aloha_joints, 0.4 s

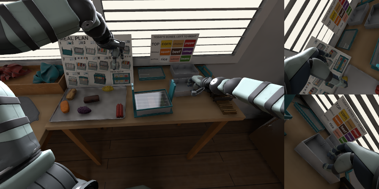R joints 122 12 34 77 7 0 -38, 683 -53 64, 26 14 -96, 84 45 29, 21, tips 12 22 104, 20 56 105, 5 56 105, -8 34 55. L joints 156 38 41 93 62 -19 -37, 540 298 231, -1 0 -100, -100 -10 1, 56, tips 12 8 104, 12 -86 105, 5 -37 62, -8 -34 55. Torso joints 640. Base. Head 21 46. Camera 130 30 514, 65 25 -72, 35 -94 0
[2.727, 0.671, 0.707, 1.618, 1.082, -0.332, -0.639, 0.70, 0.012, 0.008, 0.104, 0.012, -0.086, 0.105, 0.005, -0.037, 0.062, -0.008, -0.034, 0.055, 2.121, 0.213, 0.593, 1.352, 0.122, 0.002, -0.668, 0.26, 0.012, 0.022, 0.104, 0.020, 0.056, 0.105, 0.005, 0.056, 0.105, -0.008, 0.034, 0.055, 0.640, 0.000, 0.000, 0.000, 0.362, 0.799]

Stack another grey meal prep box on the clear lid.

[2.726, 0.671, 0.707, 1.618, 1.081, -0.332, -0.639, 0.70, 0.012, 0.007, 0.104, 0.012, -0.086, 0.104, 0.005, -0.037, 0.062, -0.008, -0.034, 0.055, 2.075, 0.211, 0.578, 1.359, 0.093, 0.048, -0.680, 0.26, 0.012, 0.022, 0.104, 0.020, 0.056, 0.105, 0.005, 0.056, 0.105, -0.008, 0.034, 0.055, 0.640, 0.000, 0.000, 0.000, 0.360, 0.800]
